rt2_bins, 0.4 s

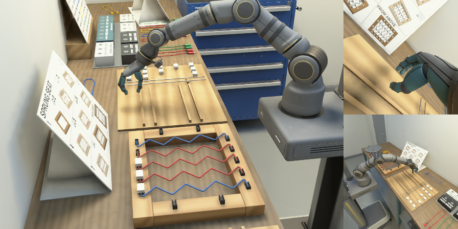R 622 -197 73, 0 0 -100, 100 1 0, 31, tips 12 18 104, 20 61 106, 5 61 105. Base. Camera 636 1123 743, -10 -85 -51, -99 13 -2

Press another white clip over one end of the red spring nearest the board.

0 128 103 127 128 129 127 157 128 128 128 128 128 128 128 128 128 128 128 128
